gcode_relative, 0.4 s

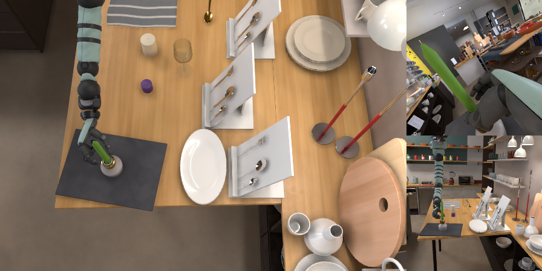R 677 -129 129, 80 46 -38, 51 -86 4, 35, tips 15 21 124, 23 71 125, 5 71 125, -12 41 60, -27 38 55. Base. Camera 1165 105 1387, -35 9 -93, 24 97 0

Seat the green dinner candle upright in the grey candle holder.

G91 G1 X0.0 Y0.0 Z0.0 A0.0 B0.0 C0.0 S60.2
M100 (thumb) 0.1 -7.9 0.1
M100 (index) 0.9 9.3 0.1
M100 (middle) 0.0 8.0 0.1
M100 (ring) 0.2 -2.4 4.7
M100 (little) -0.3 0.0 1.3
